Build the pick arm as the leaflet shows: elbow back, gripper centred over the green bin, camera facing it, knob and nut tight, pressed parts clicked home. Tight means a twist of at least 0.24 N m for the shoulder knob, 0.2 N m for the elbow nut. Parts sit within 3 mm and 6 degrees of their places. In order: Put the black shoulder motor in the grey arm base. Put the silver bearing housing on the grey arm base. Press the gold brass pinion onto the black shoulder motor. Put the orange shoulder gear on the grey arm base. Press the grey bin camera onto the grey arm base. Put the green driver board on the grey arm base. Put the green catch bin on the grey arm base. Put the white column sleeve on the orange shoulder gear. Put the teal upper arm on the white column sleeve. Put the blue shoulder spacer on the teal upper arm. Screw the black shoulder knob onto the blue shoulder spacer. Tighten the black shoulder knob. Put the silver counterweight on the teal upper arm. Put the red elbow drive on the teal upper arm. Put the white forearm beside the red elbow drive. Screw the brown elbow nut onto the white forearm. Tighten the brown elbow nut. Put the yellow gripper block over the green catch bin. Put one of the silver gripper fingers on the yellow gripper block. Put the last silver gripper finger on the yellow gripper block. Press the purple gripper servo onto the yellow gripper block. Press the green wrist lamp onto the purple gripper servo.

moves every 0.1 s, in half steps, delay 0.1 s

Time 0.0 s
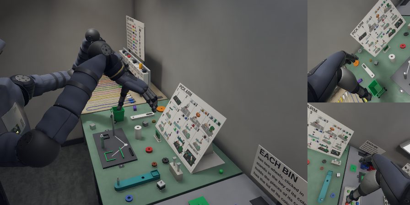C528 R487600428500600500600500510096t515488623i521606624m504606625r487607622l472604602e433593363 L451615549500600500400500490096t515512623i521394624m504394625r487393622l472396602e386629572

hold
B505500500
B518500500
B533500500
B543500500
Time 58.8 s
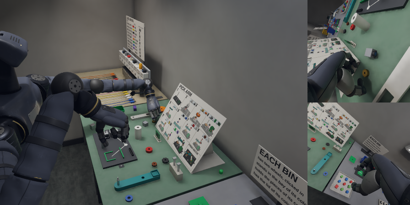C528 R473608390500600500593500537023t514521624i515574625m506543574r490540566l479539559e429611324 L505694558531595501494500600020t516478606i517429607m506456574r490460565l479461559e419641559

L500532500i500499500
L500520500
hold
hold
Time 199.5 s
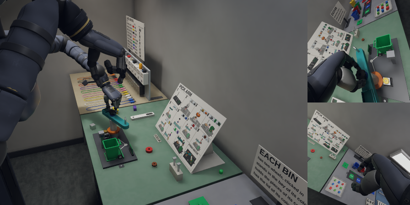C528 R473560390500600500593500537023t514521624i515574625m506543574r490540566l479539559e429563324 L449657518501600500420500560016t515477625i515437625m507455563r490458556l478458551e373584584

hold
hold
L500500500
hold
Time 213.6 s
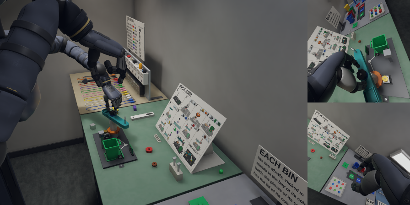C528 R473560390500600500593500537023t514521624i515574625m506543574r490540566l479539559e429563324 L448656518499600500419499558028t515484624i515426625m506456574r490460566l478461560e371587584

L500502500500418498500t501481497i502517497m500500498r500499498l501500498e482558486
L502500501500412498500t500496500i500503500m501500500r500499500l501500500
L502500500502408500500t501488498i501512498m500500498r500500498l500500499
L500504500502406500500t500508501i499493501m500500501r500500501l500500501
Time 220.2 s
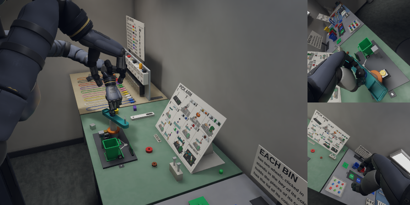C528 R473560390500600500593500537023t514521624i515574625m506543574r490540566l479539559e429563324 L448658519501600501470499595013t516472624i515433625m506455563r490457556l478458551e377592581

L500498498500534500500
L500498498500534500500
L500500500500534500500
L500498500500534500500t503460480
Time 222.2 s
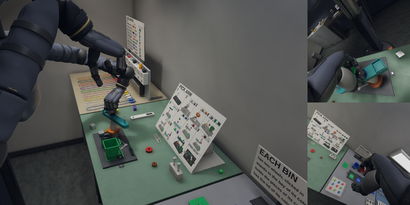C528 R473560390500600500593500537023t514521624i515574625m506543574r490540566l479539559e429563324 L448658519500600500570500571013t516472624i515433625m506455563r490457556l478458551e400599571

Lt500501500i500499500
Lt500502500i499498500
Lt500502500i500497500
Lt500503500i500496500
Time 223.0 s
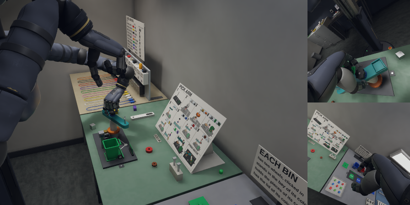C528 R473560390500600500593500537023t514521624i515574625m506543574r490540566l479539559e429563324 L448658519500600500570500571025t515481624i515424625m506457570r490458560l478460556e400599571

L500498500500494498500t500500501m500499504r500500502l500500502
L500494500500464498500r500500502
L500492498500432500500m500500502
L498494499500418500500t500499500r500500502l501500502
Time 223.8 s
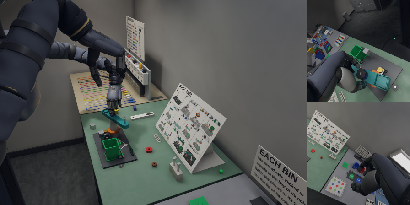C528 R473560390500600500593500537023t514521624i515574625m506543574r490540566l479539559e429563324 L448656519500600501486499599024t515481625i515425625m506457574r490459565l479460559e381594580

L500500500500414500500r500501501
L500504498500418500500
L500506498500424498500
L500502498498448499500e476504502
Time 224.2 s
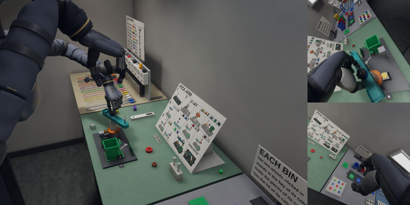C528 R473560390500600500593500537023t514521624i515574625m506543574r490540566l479539559e429563324 L448657519499600501428499569024t515481625i515425625m506457574r490460566l478461560e371590583

L500500498498478499500
hold
hold
L500500500t500498500i500501500
Lt500495500i500504500
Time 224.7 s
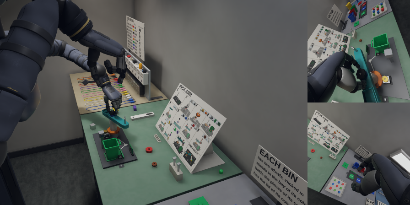C528 R473560390500600500593500537023t514521624i515574625m506543574r490540566l479539559e429563324 L448657519500600500424500566023t515480625i515426625m506457574r490460566l478461560e370591583

Lt500495500
Lt500495500i500504500
Lt500495500i500504500
Lt500501500i500504500
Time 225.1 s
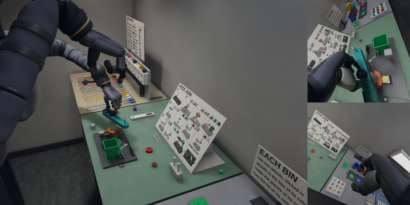C528 R473560390500600500593500537023t514521624i515574625m506543574r490540566l479539559e429563324 L448657519500600500425500566017t515476625i515430625m507457574r490460566l478461560e370591583

Li500504500
Lt500497499i500501500
Lt502478494i503518495m500500498r500500499l501499498
Lt504462486i506533486m500500497r500500497
Lt505455478i507540478m500500497l501500497
Lm500500497r500500497l501500497
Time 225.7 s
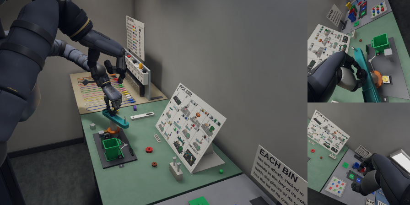C528 R473560390500600500593500537023t514521624i515574625m506543574r490540566l479539559e429563324 L448657519500600500425500566013t515473624i515433625m507457572r490460564l479460558e370591583

Lt505456478i508541478m500500497r500500497
Lm500500497r500500497l500500498
Lm500500497r500500497l500500498
hold
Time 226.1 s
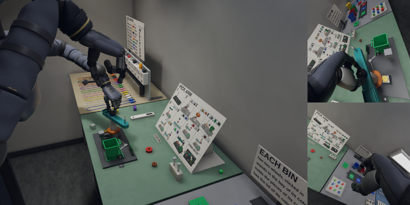C528 R473560390500600500593500537023t514521624i515574625m506543574r490540566l479539559e429563324 L448657519500600500424500566012t515472624i516433625m507457568r490460560l479461555e370591583

L500500498500510500500m500500497r500499497l500499498
L500500498500524500500
L501500498500532500500m500500497l500499498
L501500498500534500500
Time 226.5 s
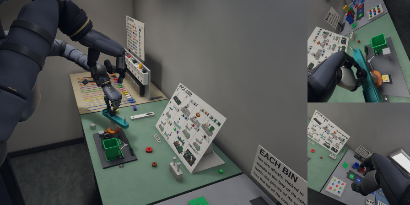C528 R473560390500600500593500537023t514521624i515574625m506543574r490540566l479539559e429563324 L448657519500600500432500574012t516472624i515433625m507457565r490459558l479460553e371591583

L501500498500534500500m500499498r499499499l500499499
L501500498500534500500
L501500496500534500500
L501500496500534500500m500499499r500499499l500499499
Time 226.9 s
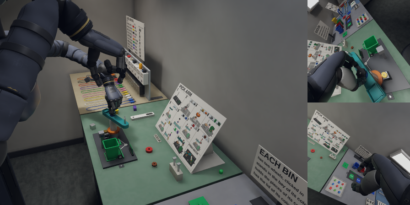C528 R473560390500600500593500537023t514521624i515574625m506543574r490540566l479539559e429563324 L448657519500600501455499589013t519472624i515433625m507456563r490458557l478459551e374592582

L499500496500534500500
L499500496500536500500
L499500496500536502500t499457479r500499500
L499500496500534502500
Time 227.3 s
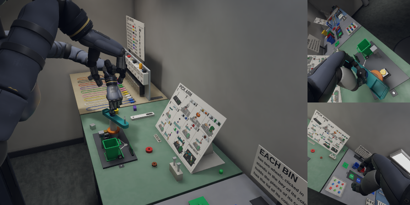C528 R473560390500600500593500537023t514521624i515574625m506543574r490540566l479539559e429563324 L448657519501600501476499597013t521472624i515433625m507455562r490458556l478458551e379595580

L497500497500534500500
L497500497500536500500
L499500496500530502500
L499500496500520502500t497458479
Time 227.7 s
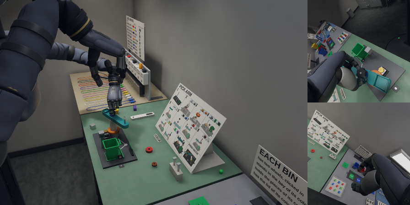C528 R473560390500600500593500537023t514521624i515574625m506543574r490540566l479539559e429563324 L449657519501600501501499600013t521472624i515433625m507455562r490457556l478458551e384597578

L497500497500514500500
L497500497500512500500
L497500497500512500500t495458478i508542477
L499500496500512502500
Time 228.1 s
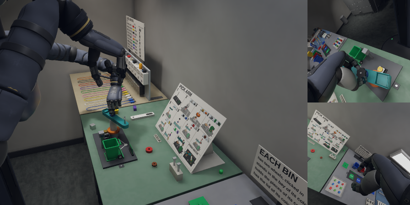C528 R473560390500600500593500537023t514521624i515574625m506543574r490540566l479539559e429563324 L449657519501600500510499599013t521472624i515433625m507455562r490457556l478458551e385598578

L499500496500514502500
L497500497500514500500t494458479
L497500497500514500500
L497500497500514500500
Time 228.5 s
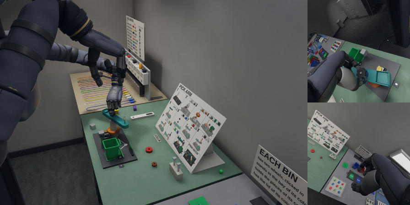C528 R473560390500600500593500537023t514521624i515574625m506543574r490540566l479539559e429563324 L449657519501600500518500598013t521472624i515433625m507455562r490457556l478458551e388598577

L497500497500512500500
L497500497500512502500t493458479
L497500497500514502500e516496496
L497500497500514500500
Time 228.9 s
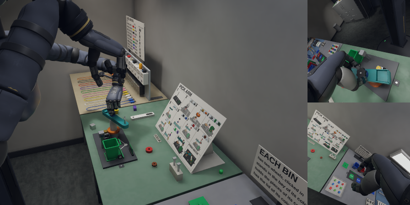C528 R473560390500600500593500537023t514521624i515574625m506543574r490540566l479539559e429563324 L449657519500600500526500597013t521472624i515433625m507455562r490457556l478458551e390598576

L497500497500514500500
L497502497500514500500t492458478i508543476
L497502497502514501500
L500498498500498500500
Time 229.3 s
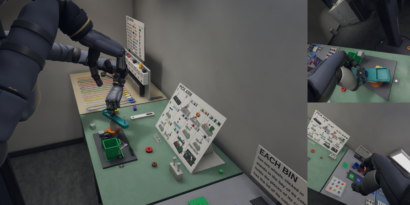C528 R473560390500600500593500537023t514521624i515574625m506543574r490540566l479539559e429563324 L448657519501600500535499594013t520472624i515433625m507455562r490457556l478458551e392598575

hold
L500500498t492458479
hold
hold
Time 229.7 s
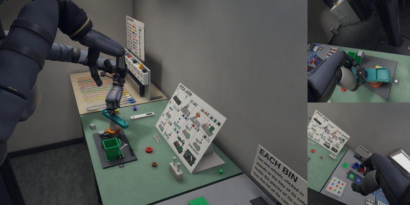C528 R473559390500600500593500537023t514521624i515574625m506543574r490540566l479539559e429563324 L448657519501600500531500595013t518472624i515432625m507455562r490457556l478458551e390598576

L501500498500512500500
L501500498500524500500
L501500498502530500500t492459479i508545475
L500500500500492500500
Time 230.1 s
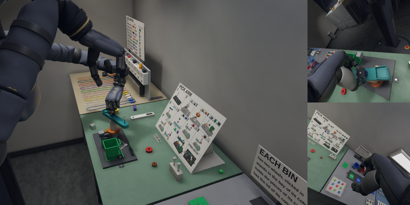C528 R473560390500600500593500537023t514521624i515574625m506543574r490540566l479539559e429563324 L449657519501600500542500591013t519472624i515432625m507455562r490457556l478458551e393599574

hold
hold
L501500498
hold
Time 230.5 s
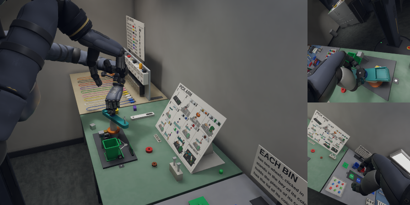C528 R473559390500600500593500537023t514521624i515574625m506543574r490540566l479539559e429563324 L448657519501600499534501594013t516471624i515432625m507455562r490457556l478458551e391599575

Lt497475491i505530489
Lt499495499i501505499
Lt500501500i500499500
Lt499501499i500497500
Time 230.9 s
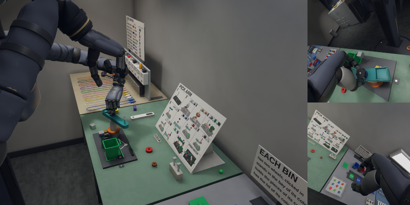C528 R473560390500600500593500537023t514521624i515574625m506543574r490540566l479539559e429563324 L448657519501600499535500594016t518474624i515430625m507455562r490457556l478458551e391599575

Lt498502499i500496500
Lt498507499i500493500m500501502r500501501l500501501
Lt498512500i500492500m500501505r500500503l501503503
Lt499510500i500496500m500501506r500501504l500501504
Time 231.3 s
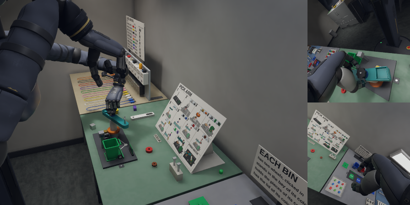C528 R473560390500600500593500537023t514521624i515574625m506543574r490540566l479539559e429563324 L449657519501600499535500594025t515480624i515424625m507456564r490458557l478459552e391599575

Lt499504500m500500506r500503505l501502504
Lm500500506r500502506l501501505
L500490502t500499500m500500505l500500503
L500464502t500499501r500499503l500500503
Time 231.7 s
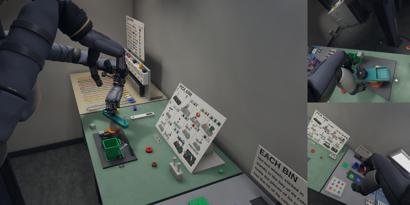C528 R473560390500600500593500537023t514521624i515574625m506543574r490540566l479539559e429563324 L449657519501600499535500594030t515484624i515423625m507456572r490460564l479461557e391599575

L491448504500494502500m499500502r500500502
L466456504501482504500
L442478506501472506500l501500501
L428508509499466506500
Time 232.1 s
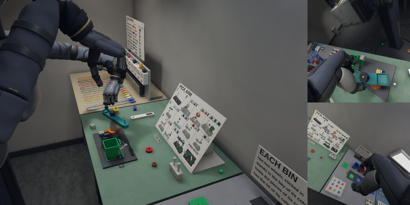C528 R474560390500600500593500537023t514521624i515574625m506543574r490540566l479539559e429563324 L442648520499600500524500597029t515484625i515423625m506456574r490460566l478461559e383593580

L424528510499464506500
L426536507500464508500
L434534507500464508500
L441532512497462507500
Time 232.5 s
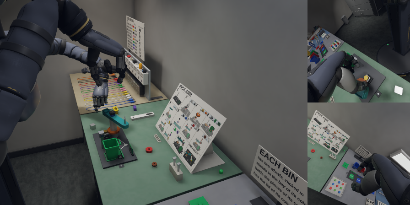C528 R473560390500600500593500537023t514521624i515574625m506543574r490540566l479539559e429563324 L426655522493600499496500600029t515484625i515423625m506456574r490460566l479461559e366586584

L449532518497462507500
L458532522497464507500
L469534524497464507500
L478536528497464507500
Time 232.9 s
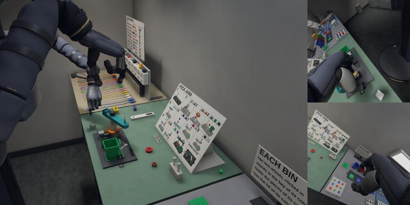C528 R473560390500600500593500537023t514521624i515574625m506543574r490540566l479539559e429563324 L416662526489599495468501595029t515484625i515423625m506456574r490460566l479461559e356578585

L487536530497464507500
L494536534497464507500
L496542536497464507500
L498548535497464505500
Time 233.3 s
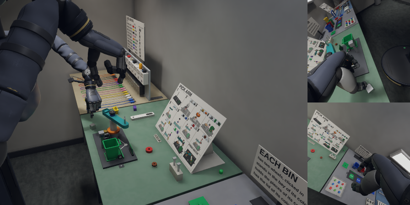C528 R473560390500600500593500537023t514521624i515574625m506543574r490540566l479539559e429563324 L414670533486598489443501582029t515484625i515423625m506456574r490460566l479461559e353575585

L499554531497468505500
L503556520499478504500
L502548510500488502500
L501524504
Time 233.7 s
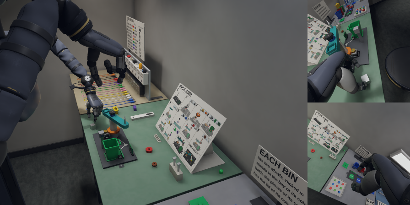C528 R473560390500600500593500537023t514521624i515574625m506543574r490540566l479539559e429563324 L414682538485598485429500571029t515484625i515423625m506456574r490460566l479461559e354580585

hold
hold
hold
L500500500
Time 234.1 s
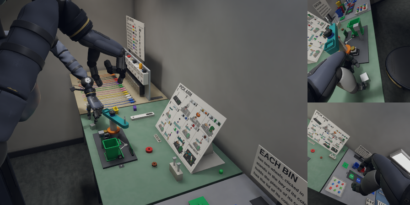C528 R473560390500600500593500537023t514521624i515574625m506543574r490540566l479539559e429563324 L414683538485598485429500571029t515484625i515423625m506456574r490460566l479461559e355580585

L498508500
L497526503
L495540505
L497542503
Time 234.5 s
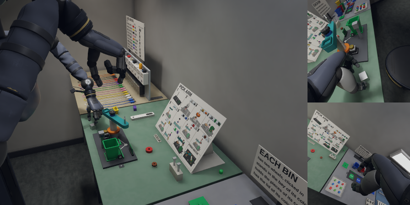C528 R473560390500600500593500537023t514521624i515574625m506543574r490540566l479539559e429563324 L414688539485598485429500571029t515484625i515423625m506456574r490460566l479461559e355584584

L500534500
L500518498e510508500
hold
hold
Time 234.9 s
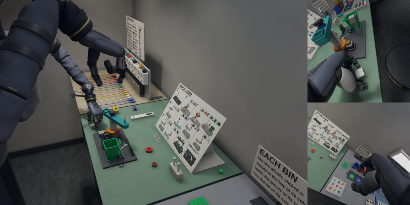C528 R473560390500600500593500537023t514521624i515574625m506543574r490540566l479539559e429564324 L414692539485598485429500571029t515484625i515423625m506456574r490460566l479461559e357587584

hold
Lt500495500i500504500
hold
Lt500495500i500504500
Lt500495500i500504500
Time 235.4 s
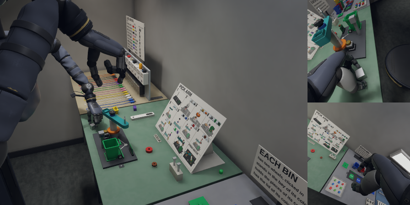C528 R473560390500600500593500537023t514521624i515574625m506543574r490540566l479539559e429564324 L414692539485598485429500571024t515480625i515426625m506456574r490460566l479461559e357587584

Lt500495500i500504500
Lt500495500i500504500
Lt500495500i500504500
Lt500495500i500504500
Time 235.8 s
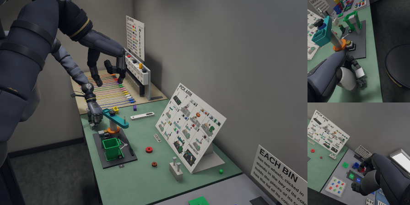C528 R473560390500600500593500537023t514521624i515574625m506543574r490540566l479539559e429564324 L414692539485598485429500571017t515475625i515429625m506456574r490460566l479461559e357587584

Lt500495500i500504500
Lt500500499i500504500
Li500504500
Lt500496499i500502499
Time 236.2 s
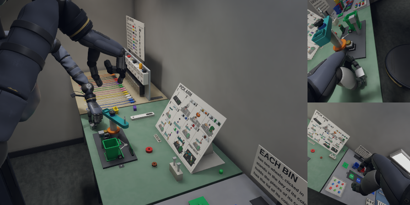C528 R473560390500600500593500537023t514521624i515574625m506543574r490540566l479539559e429564324 L414692539485598485429500571012t515472624i515433626m506456574r490460566l479461559e357587584

Lt501488498i501508498m500500498r500500498l500500499
Lt502482496i502514496m501500497r500500497l500500497
Lt502482495i502516495
Li502517495m500500497r500500497
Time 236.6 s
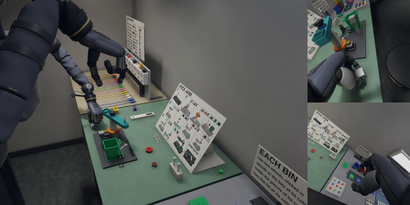C528 R473560390500600500593500537023t514521624i515574625m506543574r490540566l479539559e429564324 L414692539485598485429500571009t515469624i516433625m506456572r490460564l479461557e357587584

Lt501484495m500500497r500500497l501499498
Lm500500497l501499498
Lm500500497r500500497l501499498
L500490500m500500497l500500498
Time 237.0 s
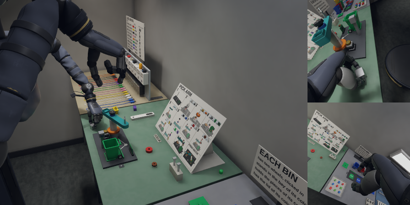C528 R473560390500600500593500537023t514521624i515574625m506543574r490540566l479539559e429564324 L414692539485598485429500571009t515469624i515434625m507456568r490460560l479460555e357587584

L501470498m500500497r500499497l500500498
L501446496
L503424495m500500497r500499498l500499498
L507410494
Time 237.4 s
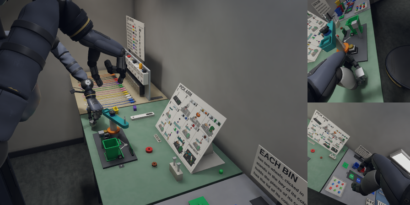C528 R473560390500600500593500537023t514521624i515574625m506543574r490540566l479539559e429564324 L414682538485598486429500571009t515469624i515434625m507456565r490459558l479459552e354579585

L515404494
L525406492t502483495m500499499r499499499l500499499
L532414488
L541422484500502498500
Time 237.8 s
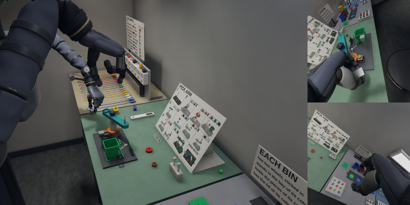C528 R473560390500600500593500537023t514521624i515574625m506543574r490540566l479539559e429564324 L419661536485598486429500571010t515469624i515434625m507455563r490458556l478458551e350570585

L557430478r500498499
L568442476500502500500
L572458475500504500500
L565480478
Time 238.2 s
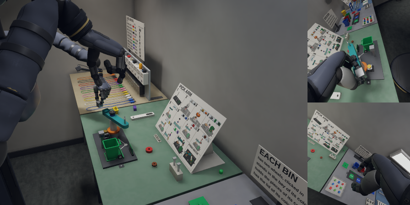C528 R473560390500600500593500537023t514521624i515574625m506543574r490540566l479539559e429564324 L433649531486598486431500572010t515469624i515434625m507455563r490457556l478458551e356575585

L538510487
L515526494
L502520500
hold
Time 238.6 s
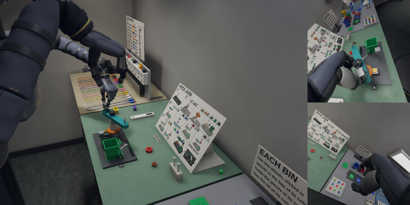C528 R473560390500600500593500537023t514521624i515574625m506543574r490540566l479539559e429564324 L438652530486598486431500572010t515469624i515434625m507455563r490457556l478458551e361581585

hold
hold
L500500500
L498504500
L497508503
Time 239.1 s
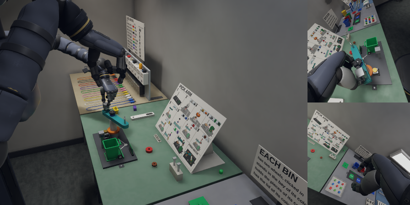C528 R473560390500600500593500537023t514521624i515574625m506543574r490540566l479539559e429564324 L438652529486598486431500572010t515469624i515434625m507455563r490457556l478458551e361581585

L497510503500500502500
L498510500
L500510498
L502508500
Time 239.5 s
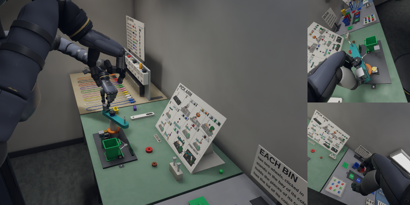C528 R473560390500600500593500537023t514521624i515574625m506543574r490540566l479539559e429564324 L438655530485598486431500572010t515469624i515434625m507455563r490457556l478458551e361582585

L502508500
L500510500
L498510499
L498506499
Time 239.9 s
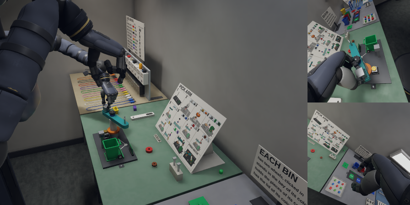C528 R473560390500600500593500537023t514521624i515574625m506543574r490540566l479539559e429564324 L438657530485598486431500572010t515469624i515434625m507455563r490457556l478458551e362583585

L500498500
L500500500
hold
hold
